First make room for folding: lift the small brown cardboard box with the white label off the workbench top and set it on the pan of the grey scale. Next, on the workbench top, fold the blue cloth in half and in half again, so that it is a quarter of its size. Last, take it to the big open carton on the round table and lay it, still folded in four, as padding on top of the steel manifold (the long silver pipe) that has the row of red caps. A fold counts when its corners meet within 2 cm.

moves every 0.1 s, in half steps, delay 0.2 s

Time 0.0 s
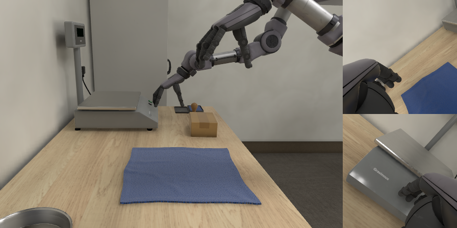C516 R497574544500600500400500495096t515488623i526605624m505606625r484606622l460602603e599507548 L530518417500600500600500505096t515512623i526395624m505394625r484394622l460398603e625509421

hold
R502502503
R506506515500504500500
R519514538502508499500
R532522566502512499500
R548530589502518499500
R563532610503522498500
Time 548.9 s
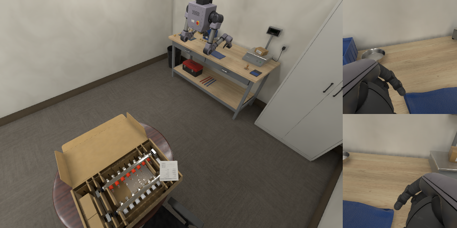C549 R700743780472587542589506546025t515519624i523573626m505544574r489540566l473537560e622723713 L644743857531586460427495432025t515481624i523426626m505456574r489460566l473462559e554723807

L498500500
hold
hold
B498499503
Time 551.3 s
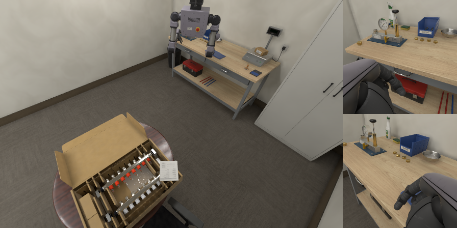C549 R636742796452587511533506594025t515519624i523573626m505544574r489540566l473537560e625723694 L543742816550586491492494400025t515481624i523426626m505456574r489460566l473462559e509723718

B455491586
B458492582
B460492578
B461492575
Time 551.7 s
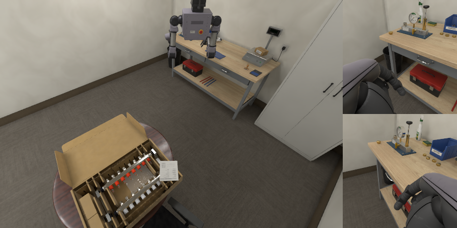C549 R614742790450587499509506599025t515519624i523573626m505544574r489540566l473537560e628723689 L519742786550586504517494402025t515481624i523426626m505456574r489460566l473462559e511723683

B463493570
B466493565
B469494559
B472495554
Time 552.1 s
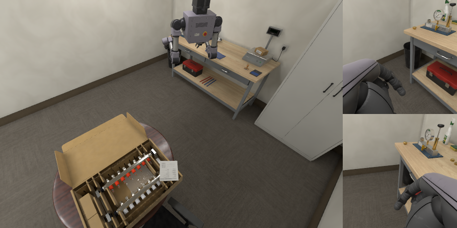C549 R597742782452587488487506599025t515519624i523573626m505544574r489540566l473537560e632723686 L505742757549586514538494408025t515481624i523426626m505456574r489460566l473462559e519723655

B476496547
B479497540
B483497532
B487498524
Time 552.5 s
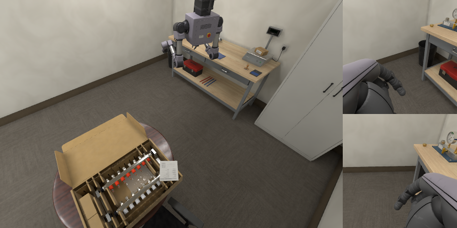C549 R586742773454587481472506596025t515519624i523573626m505544574r489540566l473537560e636723684 L499742734546586522552494415025t515481624i523426626m505456574r489460566l473462559e529723636

L500500502 B491499518
B495500509
B498501505
B499503506
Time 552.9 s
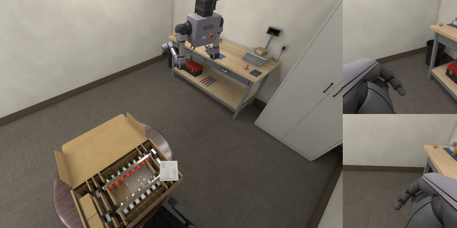C549 R581742768456587478465506593025t515519624i523573626m505544574r489540566l473537560e638723683 L497742723544586525558494419025t515481624i523426626m505456574r489460566l473462559e535723627

B499507514
B497511522
B495516530
B494520538
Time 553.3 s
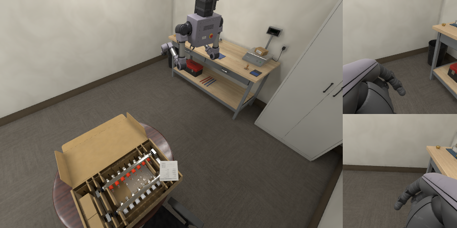C549 R578742767456587477463506593025t515519624i523573626m505544574r489540566l473537560e637723683 L495742720543586526560494420025t515481624i523426626m505456574r489460566l473462559e535723625

B493523545
B492526551
B490529557
B489533564
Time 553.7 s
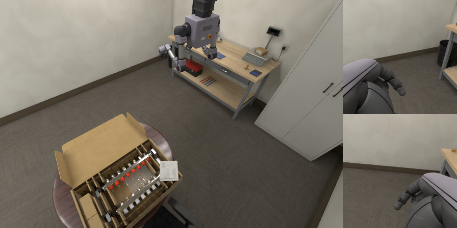C549 R562742760459587472454506588025t515519624i523573626m505544574r489540566l473537560e629723683 L484742705540586530568494427025t515481624i523426626m505456574r489460566l473462559e533723614

B488535568
B487538574
B487539577
B486542582
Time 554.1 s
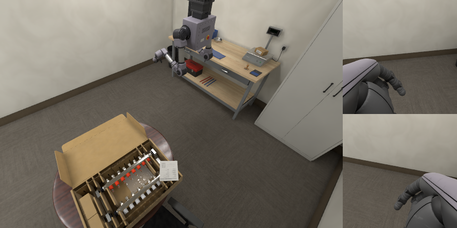C549 R536742745464587465439506579025t515519624i523573626m505544574r489540566l473537560e615723680 L469742676534586537580494440025t515481624i523426626m505456574r489460566l473462559e534723595

B485543584
B484544587
B484544588
B484545590
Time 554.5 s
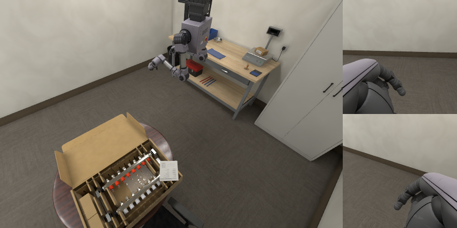C549 R507742718473587458422506563025t515519624i523573626m505544574r489540566l473537560e599723673 L457742636525586544591494459025t515481624i523426626m505456574r489460566l473462559e539723572

B484546590
B484546590
B484545587
B485543584
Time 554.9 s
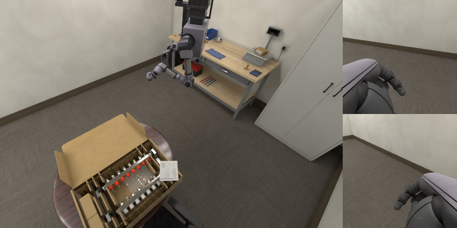C549 R483742681485587453409506541025t515519624i523573626m505544574r489540566l473537560e583723661 L455742590513586549598494483025t515481624i523426626m505456574r489460566l473462559e550723548

B486542583
B486540580
B487539577
B488537572
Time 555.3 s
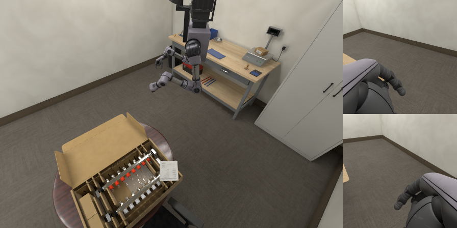C549 R470742641497587450402506518025t515519624i523573626m505544574r489540566l473537560e572723646 L465742546501586551600494508025t515481624i523426626m505456574r489460566l473462559e567723529

B489535568
B490531560
B491528554
B492524547
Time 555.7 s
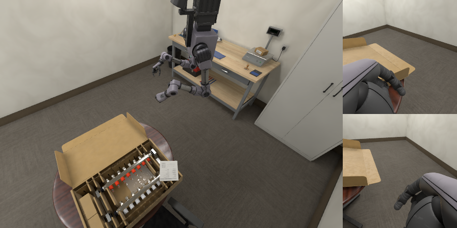C549 R466742605507587451400506497025t515519624i523573626m505544574r489540566l473537560e565723631 L481742511490586550596494528025t515481624i523426626m505456574r489460566l473462559e585723516

B493521542
B495518535
B496514526
B497510519
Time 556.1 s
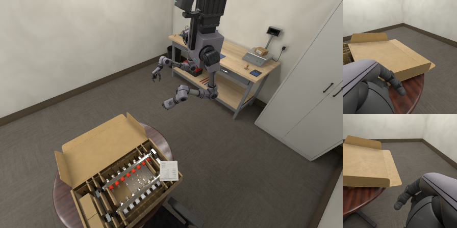C549 R468742581514587452402506483025t515519624i523573626m505544574r489540566l473537560e562723621 L496742490483586548591494542025t515481624i523426626m505456574r489460566l473462559e598723509

B498505511
B500502505
B503501505
B506503512
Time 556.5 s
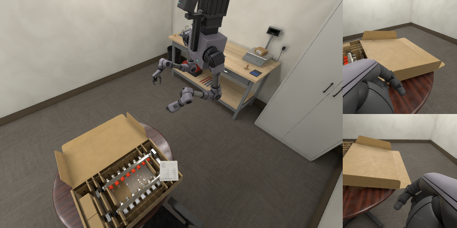C549 R470742571517587453403506477025t515519624i523573626m505544574r489540566l473537560e561723616 L503742482481586547588494547025t515481624i523426626m505456574r489460566l473462559e604723507

B510505521
B514506529
B518508536
B521509543
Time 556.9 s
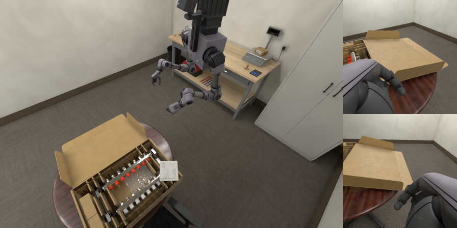C549 R468742566518587454404506474025t515519624i523573626m505544574r489540566l473537560e558723614 L504742478479586546587494550025t515481624i523426626m505456574r489460566l473462559e604723506

B523511548
B526513555
B529515562
B532515567
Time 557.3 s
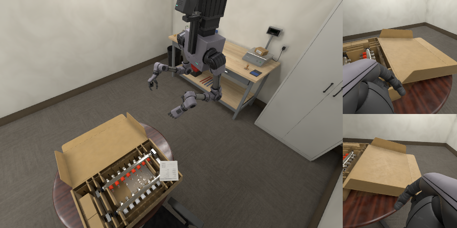C549 R461742548523587456407506463025t515519624i523573626m505544574r489540566l473537560e546723606 L508742464474586543580494559025t515481624i523426626m505456574r489460566l473462559e604723504

B535517573
B537518577
B538519580
B539520584
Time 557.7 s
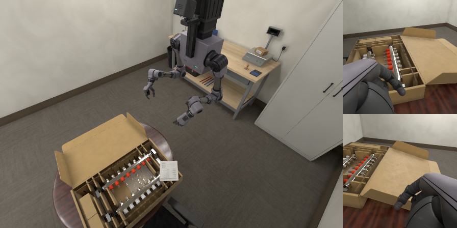C549 R457742516531587461416506447025t515519624i523573626m505544574r489540566l473537560e528723589 L518742443466586538568494573025t515481624i523426626m505456574r489460566l473462559e605723499

B540521587
B541521587
B542522589
B542522590
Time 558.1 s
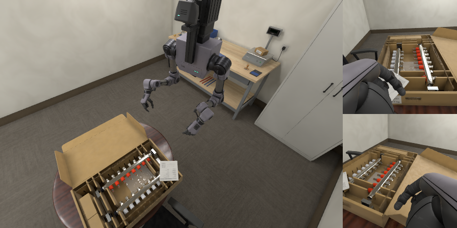C549 R459742475539587470431506428025t515519624i523573626m505544574r489540566l473537560e512723563 L536742419458586529549494587025t515481624i523426626m505456574r489460566l473462559e607723494

B542522589
B541521588
B541521588
B540520585
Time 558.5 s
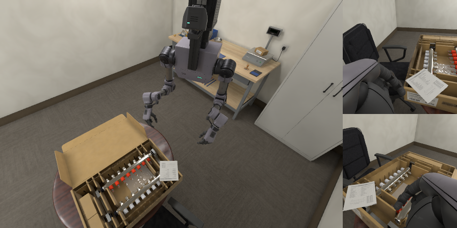C549 R472742434546587480451506413025t515519624i523573626m505544574r489540566l473537560e501723532 L561742399452586517525494597025t515481624i523426626m505456574r489460566l473462559e611723489

B538519580
B536518577
B535517574
B533516569
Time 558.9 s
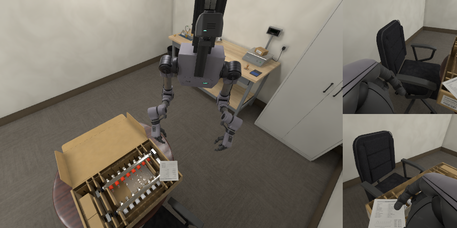C549 R494742399549587492473506404025t515519624i523573626m505544574r489540566l473537560e498723501 L588742386450586505501494600025t515481624i523426626m505456574r489460566l473462559e615723486

B530515564
B527513558
B525512552
B522510545
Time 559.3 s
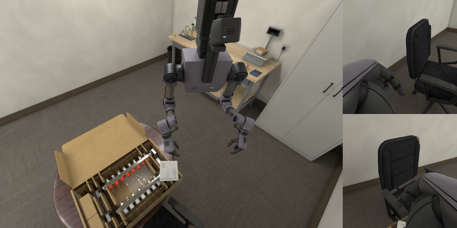C549 R518742374550587502493506400025t515519624i523573626m505544574r489540566l473537560e502723476 L613742380450586495481494598025t515481624i523426626m505456574r489460566l473462559e619723484

B519509539
B515507531
B511505523
B507503515
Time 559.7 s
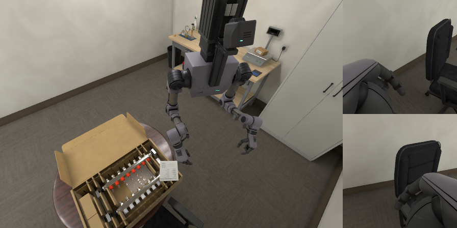C549 R537742361549587509506506400025t515519624i523573626m505544574r489540566l473537560e507723459 L630742380451586488468494595025t515481624i523426626m505456574r489460566l473462559e622723483

hold
hold
hold
hold
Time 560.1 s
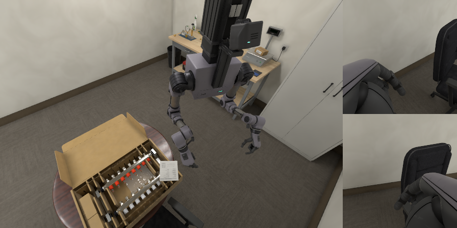C549 R544742357549587511511506401025t515519624i523573626m505544574r489540566l473537560e510723453 L637742380451586486464494593025t515481624i523426626m505456574r489460566l473462559e623723483

hold
Ri500501500
Rt500496501i501507501
Rt500485502i502517502
Rt500475500i502523500
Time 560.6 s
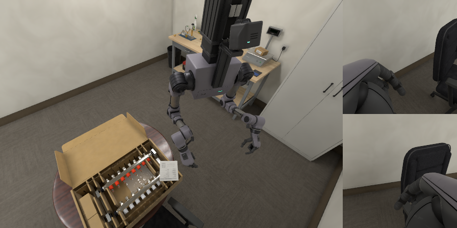C549 R544742357549587511511506401025t515519624i523573626m505544574r489540566l473537560e509723454 L636742380451586486464494593025t515481624i523426626m505456574r489460566l473462559e623723483

Rt500475498i502523498
Rt500483497i501515497
hold
hold
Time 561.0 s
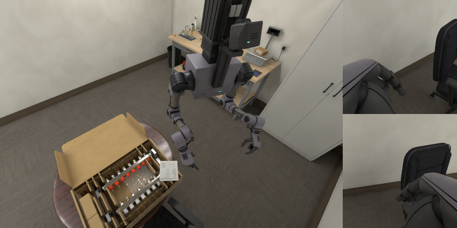C549 R544742357549587511511506401059t515496625i525597626m505544574r489540566l473537560e509723454 L636742380451586486464494593025t515481624i523426626m505456574r489460566l473462559e623723483

hold
R460504486502510506500t500502501i499495501
R420506471504518512500t500505501i499492501
R396508463506522514500t500509501i499490500
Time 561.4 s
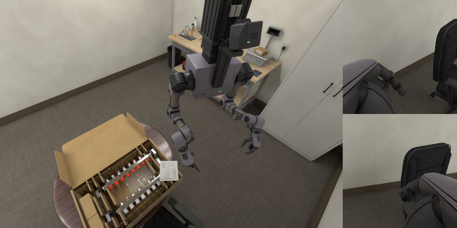C549 R543742357549587511511506401071t515488623i526604625m505544574r489540566l473537560e509723454 L636742380451586486464494593025t515481624i523426626m505456574r489460566l473462559e623723483

R400506463506522514500t500511501i499490500
R400508463506524514500t500511500i499490495
R400508463506524516500t500507499i499489491
R400510463506524516500t500504497i499490487
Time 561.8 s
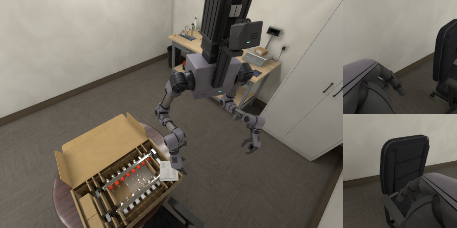C549 R523744350541591508495511401053t515499626i525591625m505544574r489540566l473537560e486719448 L636742380451586486464494593025t515481624i523426626m505456574r489460566l473462559e623723483

R400508463506524516500t500506492i499491488
R398508463506524516500t500508488i499491493
R400508467506522514500t500510486i499490497
R400510471506522514500t500510491i499497500
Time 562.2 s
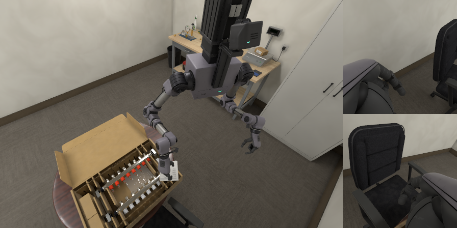C549 R502746342533594506476515404037t515508620i524577611m505544574r489540566l473537560e465709441 L636742380451586486464494593025t515481624i523426626m505456574r489460566l473462559e623723483

R396510477506524516500t500510495i499496500
R394512487506524516500t500502500
R394512493506524516500t501502499i500494499m500500498r500500498l500500498
R394512497506524516500t500502500i500499500m500499500r500500501l500501500
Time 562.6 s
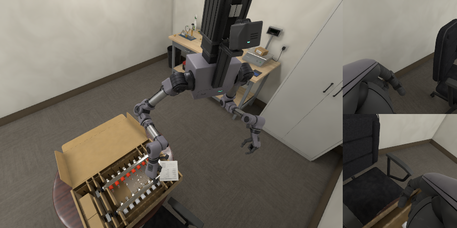C549 R480748337524597506460516410022t515520609i523570610m505544574r489540566l473537560e452698435 L636742380451586486464494593025t515481624i523426626m505456574r489460566l473462559e623723483

R396512499504524516500t500502499r500500501l500500501
R396514501506524516500t500503499i500499499m500500499r500500499l500501500
R394514501506524516500t500501500i500501500m500501500r500499500l500499500
R394512499506522516500i500500499r500499500
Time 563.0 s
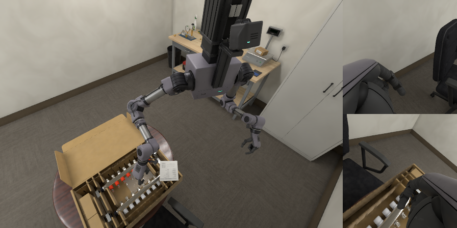C549 R458751336515599507443514419018t515522608i523568610m505543574r489540566l473538560e443686432 L636742380451586486464494593025t515481624i523426626m505456574r489460566l473462559e623723483

R392512501506522516500t500501501i500502501m500500501r500500501
R396512499506524516500t500501500
R404514501506524516500
R438510501
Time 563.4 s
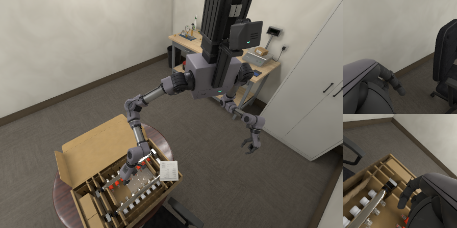C549 R436753336506599510430512430018t516523609i523568609m505544574r489540566l473537559e440681429 L636742380451586486464494593025t515481624i523426626m505456574r489460566l473462559e623723483

hold
R496500500500500502500
R502500500
hold
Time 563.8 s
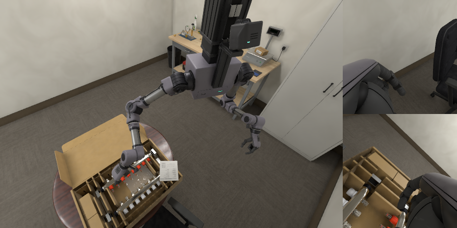C549 R425755337502599512423509436017t516524608i523569610m505544574r489540566l473537559e442683427 L636742380451586486464494593025t515481624i523426626m505456574r489460566l473462559e623723483

R502508500e502510500 L500508500e500508500
R502522500e502524500 L500520500e500520500
R500536500e502538500 L500536500e500536500
R500546500e504550500 L500548500e500542502
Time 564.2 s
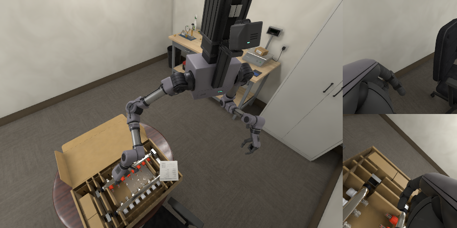C549 R425756336501599512423509436017t516524608i523569610m505544574r489540566l473537559e442684427 L636744380452586486464494593025t515481624i523426626m505456574r489460566l473462559e623723483

R500554500e508558500 L500554500e498544504
R500552500e506554500 L500550502e500544502
R500548500e504550500 L500548500e500544502
R500540500e500542500 L500542500e500544500
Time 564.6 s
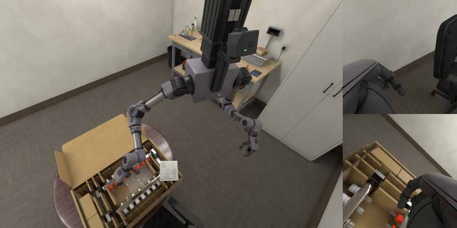C549 R425766337501599512423509436017t516524608i523569610m505544574r489540566l473537559e443694427 L636753380451586486464494593025t515481624i523426626m505456574r489460566l473462559e623731483

R500540502e498540500 L500540500e500544500
R500544500e500544500 L500542500e500544500
R500542500e500544500 L500542500e500544500
R500542500e500542500 L500542500e500544500
